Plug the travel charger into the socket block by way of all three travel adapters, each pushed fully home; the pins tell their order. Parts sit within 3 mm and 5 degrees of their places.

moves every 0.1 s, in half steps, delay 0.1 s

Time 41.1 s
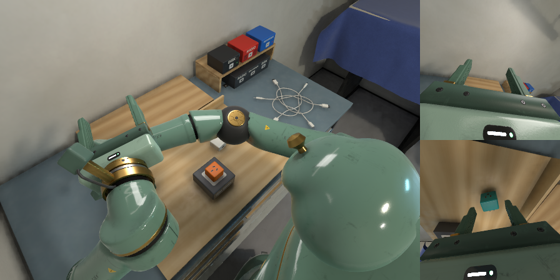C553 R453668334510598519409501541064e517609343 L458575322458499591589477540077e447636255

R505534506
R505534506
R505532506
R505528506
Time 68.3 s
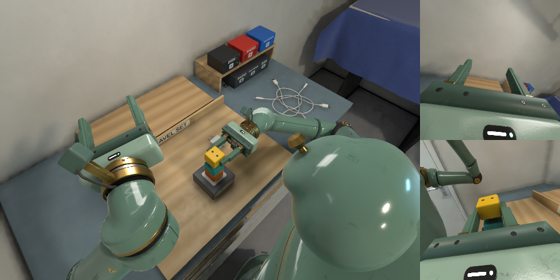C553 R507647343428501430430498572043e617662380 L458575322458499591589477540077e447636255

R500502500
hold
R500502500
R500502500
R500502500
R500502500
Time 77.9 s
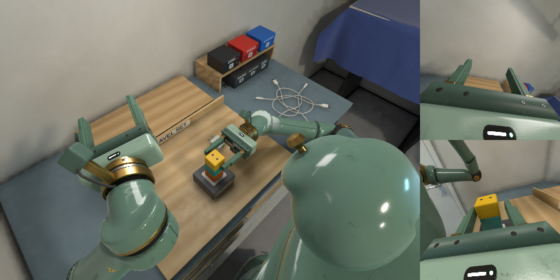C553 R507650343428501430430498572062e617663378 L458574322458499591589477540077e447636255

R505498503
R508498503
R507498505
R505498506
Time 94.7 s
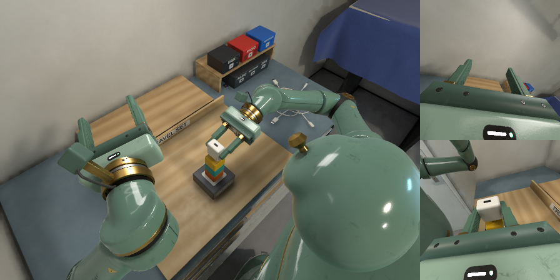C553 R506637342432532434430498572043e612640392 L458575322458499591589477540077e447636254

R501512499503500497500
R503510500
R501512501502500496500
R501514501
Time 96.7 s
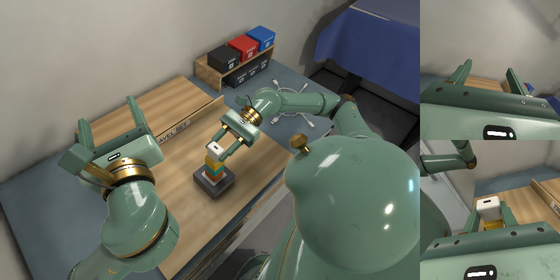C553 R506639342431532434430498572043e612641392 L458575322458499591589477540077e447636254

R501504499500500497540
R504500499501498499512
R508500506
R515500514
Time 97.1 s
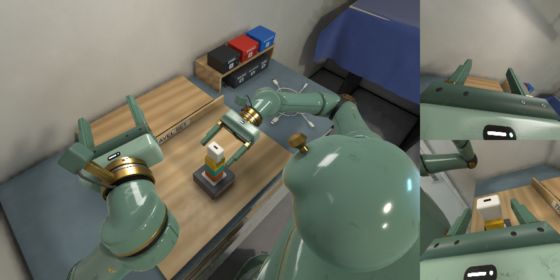C553 R507640342432532434430499571088e612641392 L458575322458499591589477540077e447636254

R520498520
R524496521
R528498526
R530498527
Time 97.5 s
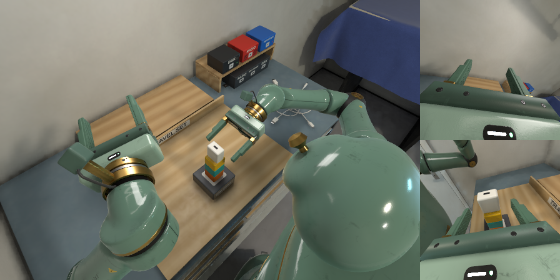C553 R511640346432532434430499571088e618638391 L458575322458499591589477540077e447636254

R532498530
R534498529
R534498529
R535498530
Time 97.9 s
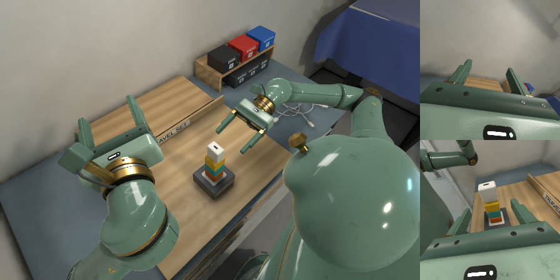C553 R518639353432532434430499571088e626632389 L458575322458499591589477540077e447636254

R534498529
R531498529
R528498526
R526498523500500500500
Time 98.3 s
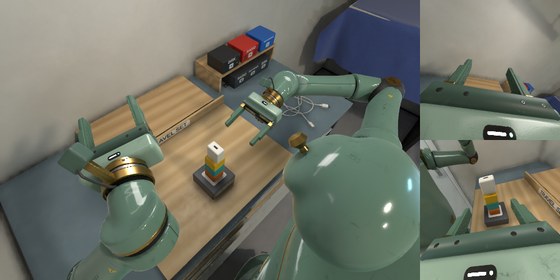C553 R526639361432532434430499571088e635616386 L458575322458499591589477540077e447636254

R523500520
R519500515
R511498509
hold
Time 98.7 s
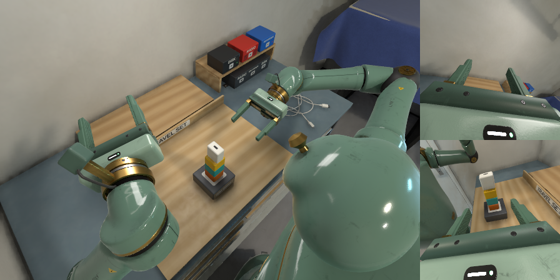C553 R530639364432532434430499572088e636608384 L458575322458499591589477540077e447636254

hold
hold
hold
hold
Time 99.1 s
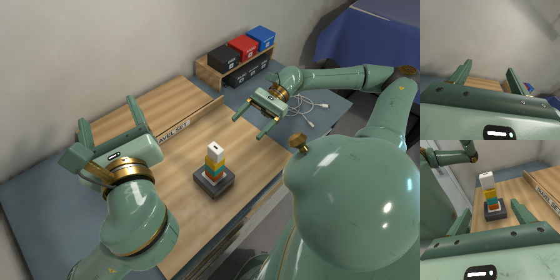C553 R530638364432532434430499571088e636608384 L458575322458499591589477540077e447636254

hold
hold
hold
hold
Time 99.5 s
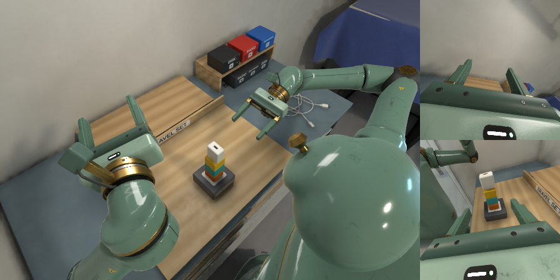C553 R530638364432532434430499571088e636608384 L458575322458499591589477540077e447636254

done
